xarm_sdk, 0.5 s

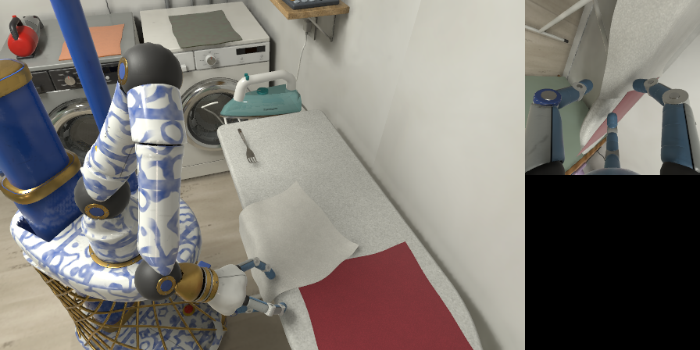R 457 18 887, 54 54 -65, 46 46 76, 66, tips 0 -41 147, 36 21 147, -36 20 147. Camera 620 -313 1578, -34 64 -69, 88 48 0
arm.set_servo_cartesian([457.2, 18.4, 886.9, 130.6, 0.2, 135.1])
arm.set_gripper_position(396)
arm.move_thumb(0.0, -40.6, 146.8)
arm.move_index(36.1, 20.8, 146.6)
arm.move_middle(-35.8, 20.1, 146.8)

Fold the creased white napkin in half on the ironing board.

arm.set_servo_cartesian([467.1, 30.6, 894.3, 130.5, 0.2, 135.0])
arm.set_gripper_position(289)
arm.move_thumb(0.0, -31.0, 146.8)
arm.move_index(28.9, 16.1, 146.6)
arm.move_middle(-26.6, 15.5, 146.9)
